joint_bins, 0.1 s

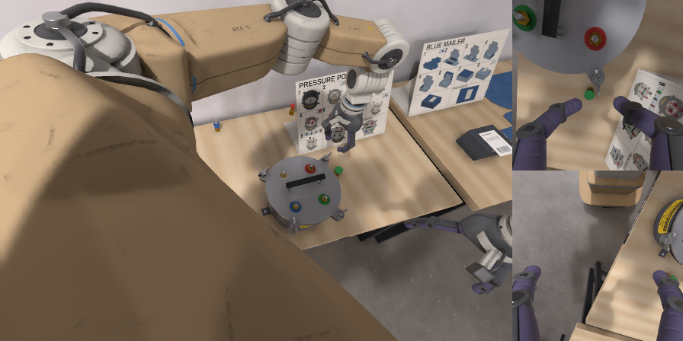R joints 92 5 -97 81 -83 3 76, 399 -94 343, 0 0 -100, 0 100 0, 126, tips 0 -74 146, 0 74 147. L joints 79 13 -99 40 -74 2 25, 496 261 245, 1 0 -100, 4 100 0, 35, tips 0 26 146, 0 -26 146. Torso joints 730. Base. Head 55 60. Camera 56 56 802, 28 41 -87, 82 -57 0

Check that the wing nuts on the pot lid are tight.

128 128 129 128 127 128 128 255 128 128 128 128 128 128 128 129 130 130 127 126 128 73 128 128 128 128 128 128 127 128 128 128 128 128
